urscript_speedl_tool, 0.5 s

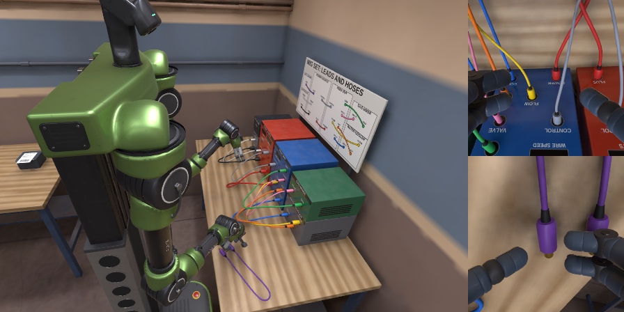R 34 1028 748, -10 99 12, -77 0 -64, 30, tips 0 -24 129, 12 23 131, -12 23 130. L 75 779 1139, 34 94 1, -4 0 100, 60, tips 0 39 138, 12 -38 139, -12 -38 139. Base. Camera 1061, 2 56 83, 100 -4 0

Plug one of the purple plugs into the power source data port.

speedl(in_tool([0.005, -0.004, 0.020, 0.01, 0.01, 0.03]), a=5) # right
rq_move(195) # right
set_thumb([0.000, 0.000, 0.000]) # right
set_index([0.000, 0.000, 0.000]) # right
set_middle([0.000, 0.000, 0.000]) # right
speedl(in_tool([0.000, 0.000, 0.000, 0.00, 0.00, 0.00]), a=5) # left
rq_move(133) # left
set_thumb([0.000, 0.000, 0.000]) # left
set_index([0.000, 0.000, 0.000]) # left
set_middle([0.000, 0.000, 0.000]) # left
set_base([0.000, 0.000, 0.000])
